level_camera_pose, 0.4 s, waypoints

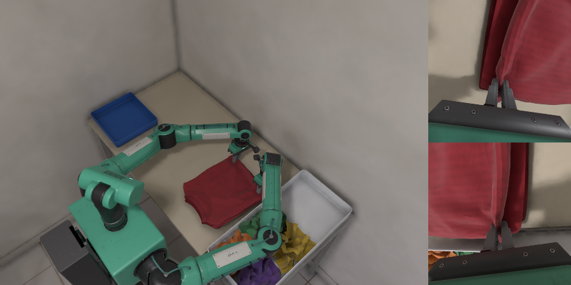R 217 1476 859, -16 98 -14, 75 22 63, 7. L 107 1477 1038, -16 98 -13, -75 -21 -63, 8. Base. Camera 1543, 0 79 61, 100 0 0
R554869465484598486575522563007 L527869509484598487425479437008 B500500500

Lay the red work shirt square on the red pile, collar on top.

R554869467484598487575520563004 L526869511485598487425480437004 B501500500
